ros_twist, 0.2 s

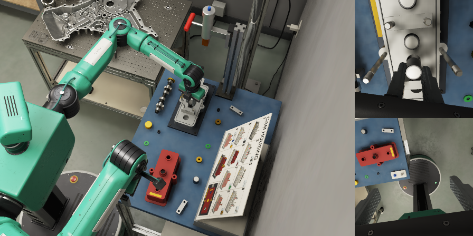R 501 -18 523, 0 0 -100, 0 -100 0, 110. L 491 564 90, 0 0 -100, 96 -27 0, 24. Base. Camera 747 -351 1672, -16 45 -88, 94 34 1

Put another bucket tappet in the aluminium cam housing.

right_twist: {linear: {x: 0.000, y: 0.000, z: 0.000}, angular: {x: 0.00, y: 0.00, z: 0.00}}
right_gripper: {position: 0.110}
left_twist: {linear: {x: 0.001, y: -0.004, z: -0.021}, angular: {x: 0.00, y: 0.00, z: 0.00}}
left_gripper: {position: 0.000}
cmd_vel: {linear: {x: 0.000, y: 0.000}, angular: {z: 0.00}}
